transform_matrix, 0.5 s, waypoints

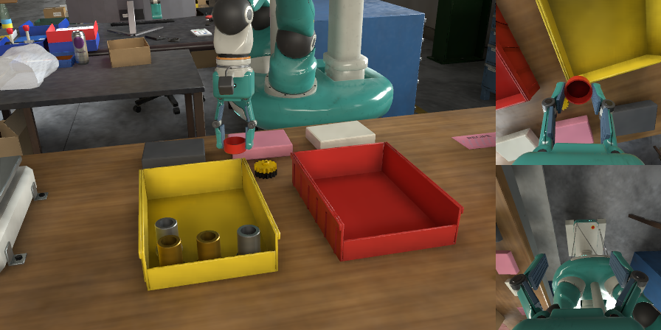R 431 82 266, 0 0 -100, 0 -100 0, 96. L 316 667 111, 5 14 -99, 94 -34 0, 43. Camera 451 1553 484, -16 -89 -43, -98 19 -3
right matrix: 1.000 -0.001 -0.002 0.431 -0.001 -1.000 -0.001 0.082 -0.002 0.001 -1.000 0.266; gripper: 0.096
left matrix: 0.336 0.940 0.051 0.316 0.930 -0.340 0.138 0.667 0.147 0.002 -0.989 0.111; gripper: 0.043

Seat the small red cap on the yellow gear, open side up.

right matrix: 1.000 -0.001 -0.001 0.431 -0.001 -1.000 0.000 0.082 -0.001 0.000 -1.000 0.266
left matrix: 0.337 0.940 0.048 0.250 0.931 -0.340 0.130 0.610 0.139 0.000 -0.990 0.076; gripper: 0.037
